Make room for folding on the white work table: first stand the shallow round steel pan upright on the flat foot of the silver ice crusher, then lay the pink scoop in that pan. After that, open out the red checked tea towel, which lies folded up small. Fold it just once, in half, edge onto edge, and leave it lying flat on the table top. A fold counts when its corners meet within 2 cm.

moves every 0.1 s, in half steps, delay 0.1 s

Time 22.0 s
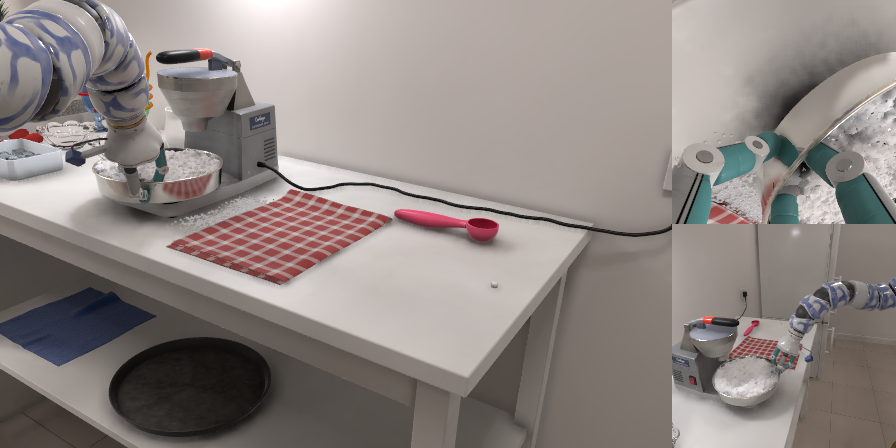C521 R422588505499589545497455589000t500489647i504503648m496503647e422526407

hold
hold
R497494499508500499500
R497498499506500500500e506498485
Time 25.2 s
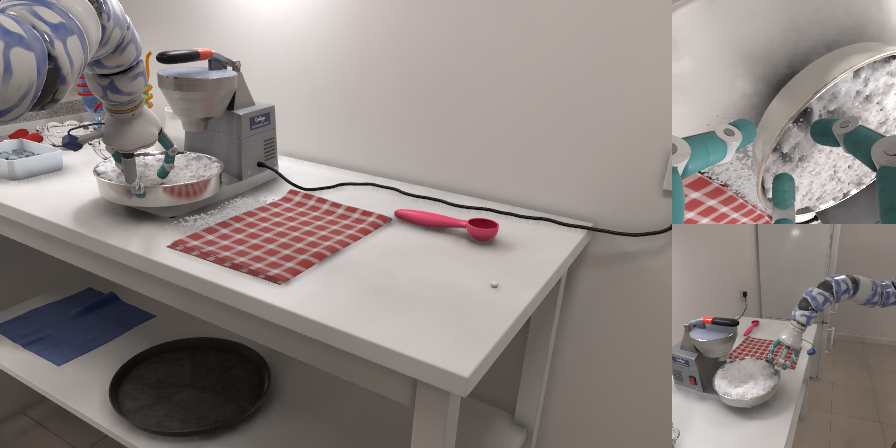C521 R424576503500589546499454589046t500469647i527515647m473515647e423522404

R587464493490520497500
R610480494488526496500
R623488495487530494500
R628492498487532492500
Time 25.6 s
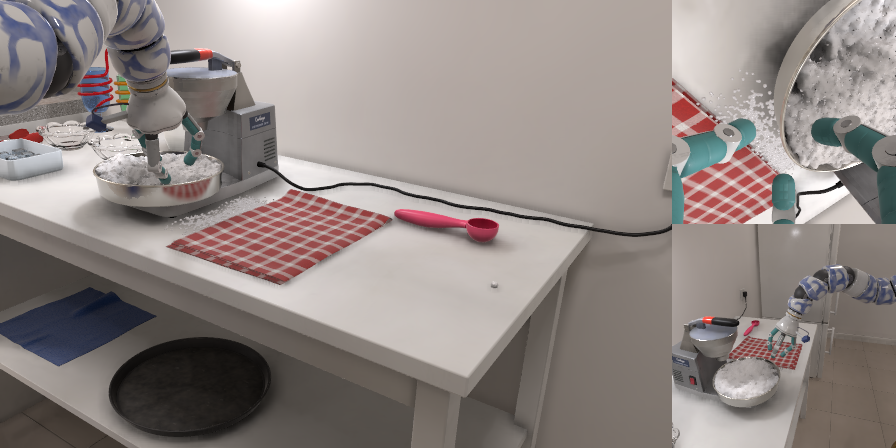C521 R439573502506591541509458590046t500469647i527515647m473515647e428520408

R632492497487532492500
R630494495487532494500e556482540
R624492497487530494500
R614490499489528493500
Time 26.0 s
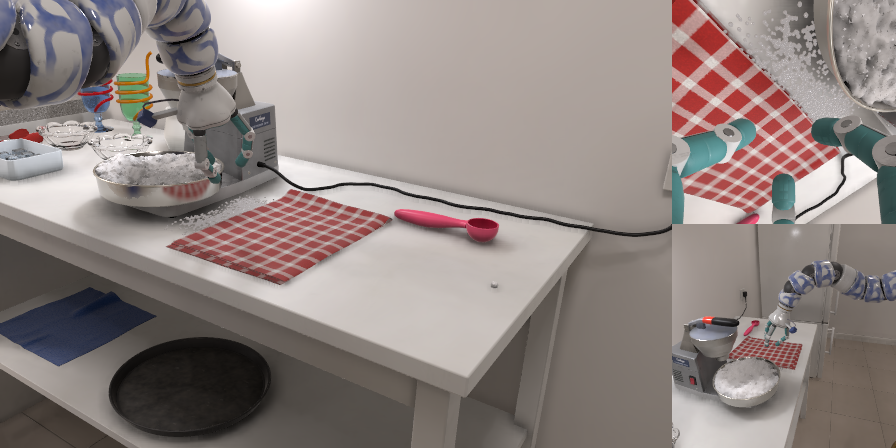C521 R461572501516593533524464590046t500469647i527515647m473515647e436517414

R592494498489524493500
R569496497492518494500
R540494501
R519494500
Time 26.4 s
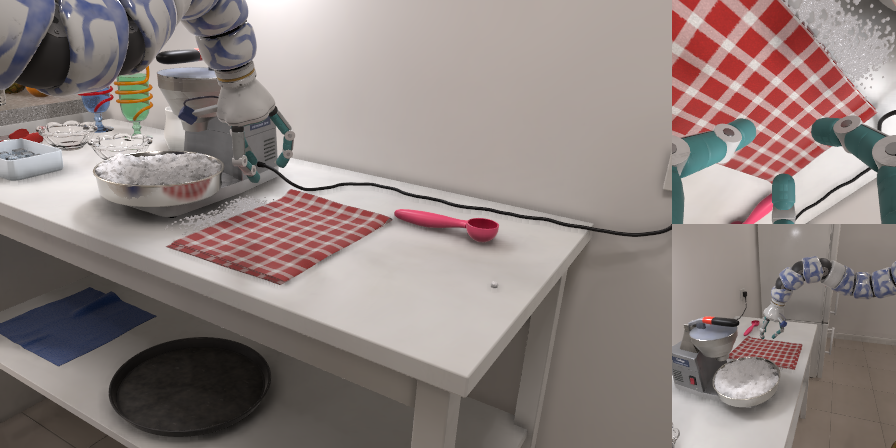C521 R475572501521594526533468589046t500469647i527515647m473515647e442515419

R504498499499502498500
hold
hold
hold
R520500504500502500500
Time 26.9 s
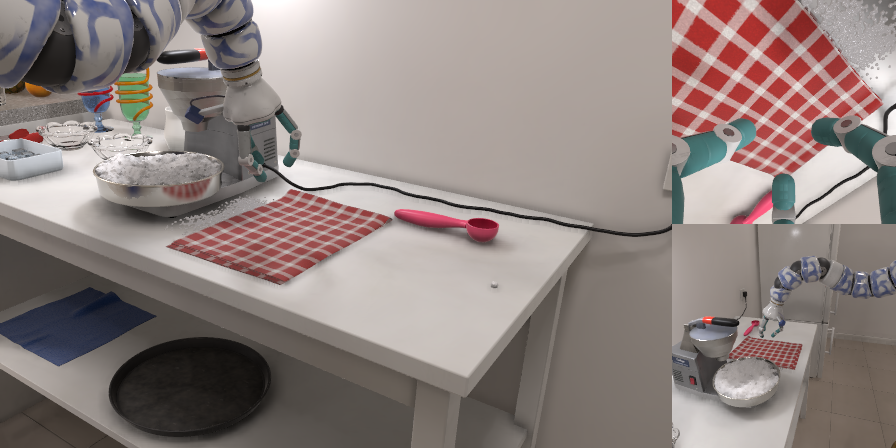C521 R475572501522594526533468589046t500469647i527515647m473515647e442515420

R547502507500504500500
R582504512501508497500
R608506513501510497500
R626506516501510496500
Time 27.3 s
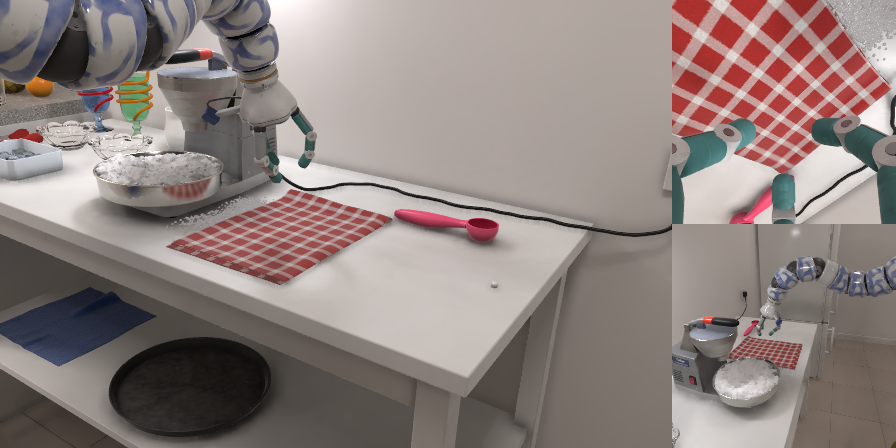C521 R489573503523594525537467587046t500469647i527515647m473515647e447514423

R637504518501510496500
R641508517501512496500
R642506519501512496500
R642504519500512494500
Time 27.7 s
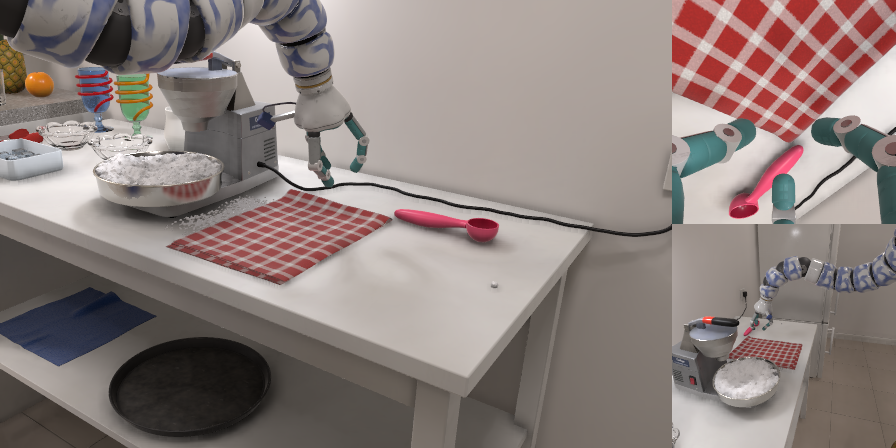C521 R512575506525594524542467585046t500469647i527515647m473515647e458511431

R641504517500512494500
R637504516500512494500
R625504514501510496500
R604502513501508496500
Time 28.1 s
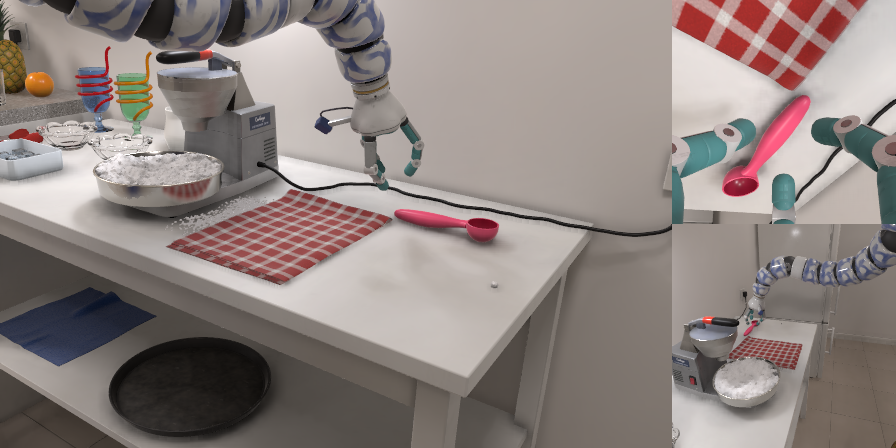C521 R535576509528593522546466582046t500469647i527515647m473515647e469506442

R578500511501506496500
R544498506
R520498504
R504496501
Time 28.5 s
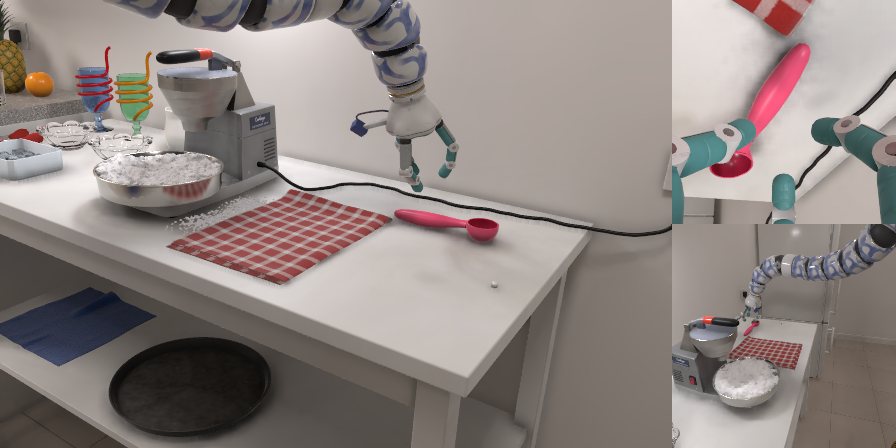C521 R543577510529593522547466581046t500469647i527515647m473515647e473503449

hold
hold
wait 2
R497494499
hold
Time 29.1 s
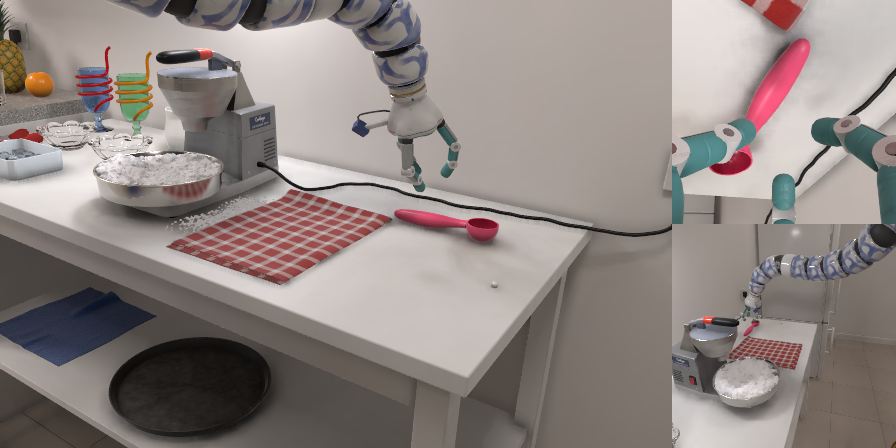C521 R543577510530593522547465581046t500469647i527515647m473515647e473503449

hold
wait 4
Re501500502
Re504506501
R498496501
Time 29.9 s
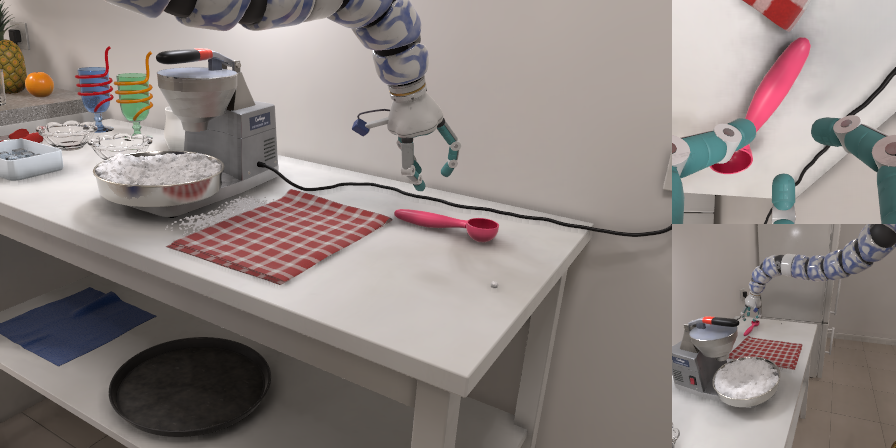C521 R543576510530593522547465581046t500469647i527515647m473515647e473503449

Re507518495
Re507520495
Re507524495
Re509524495
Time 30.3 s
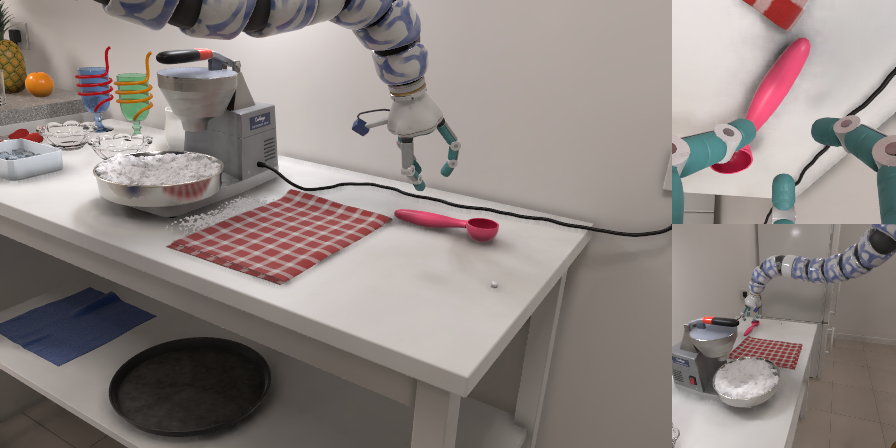C521 R543576510530593522547465581046t500469647i527515647m473515647e474506448

Re511528494
Re512532492
R496496499e511532494
Re511534494
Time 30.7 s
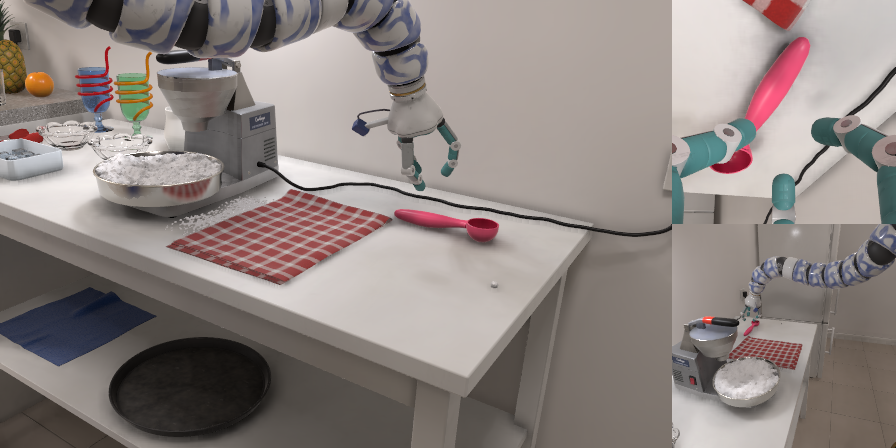C521 R543576510530593522547465581046t500469647i527515647m473515647e475511446

Re510532499
Re510528499
R498496501e511524501
Re510524499
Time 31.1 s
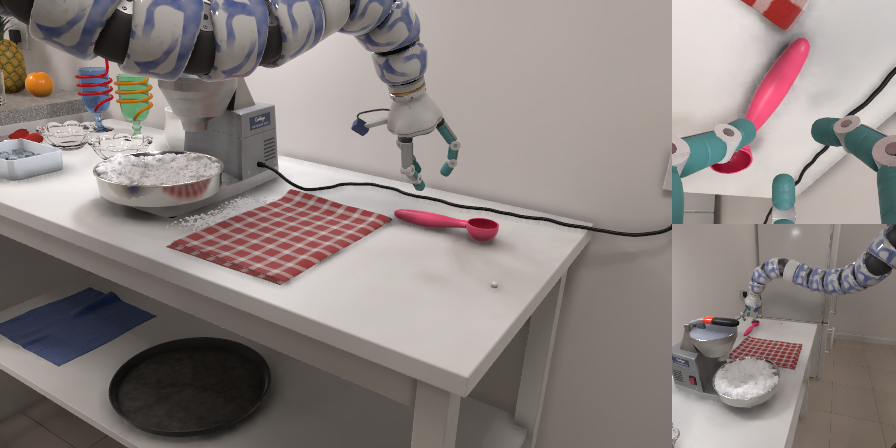C521 R543576510530593522547465581046t500469647i527515647m473515647e477516445

Re513522500
Re511524501
Re511524501
R497498499e511522501
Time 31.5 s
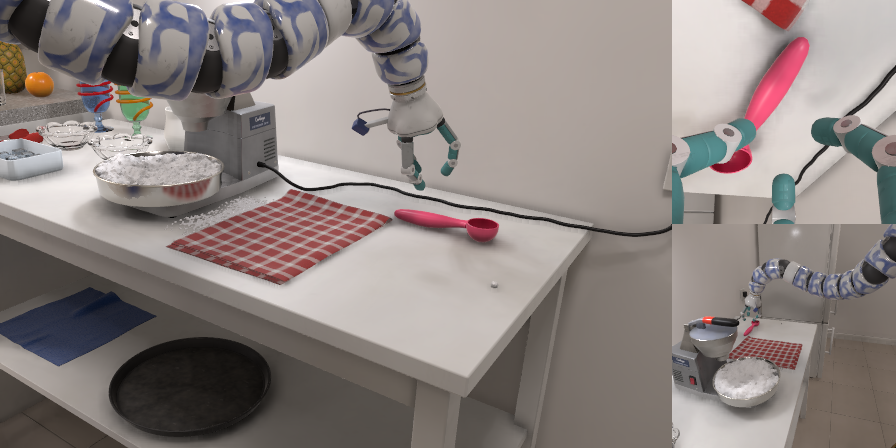C521 R543576510530593522547465581046t500469647i527515647m473515647e478520444

Re511520501
Re511520501
Re511522501
Re511524501
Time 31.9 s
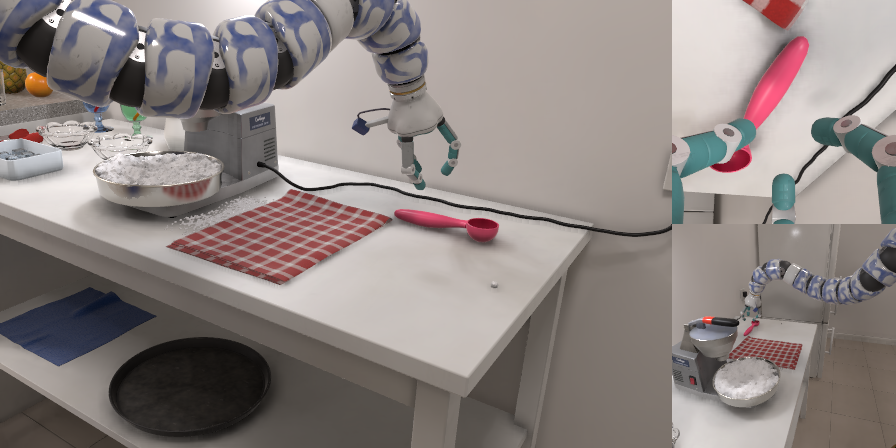C521 R543576510530593522547465581046t500469647i527515647m473515647e480523444

Re511524502
R497500499e511524502
Re510518503
hold
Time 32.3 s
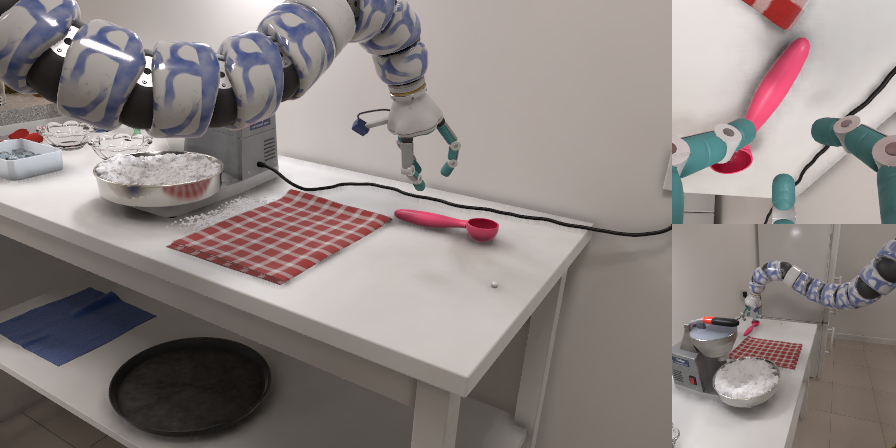C521 R543576510530593522547465581046t500469647i527515647m473515647e481527444

Re503508503
Re506508504
hold
R498498501
